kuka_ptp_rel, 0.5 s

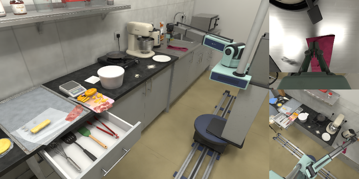R joints 24 93 235 196 0 -93 -29, 862 -367 190, 0 -1 -100, 8 -100 1, 2. Torso joints 605. Base. Camera -126 1579 834, 53 -66 -53, -78 -62 0

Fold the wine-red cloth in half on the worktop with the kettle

PTP_REL {A1 -0.39, A2 -1.32, A3 2.3, A4 2.5, A5 0.00, A6 1.31, A7 0.40}
GRIP(0.0)
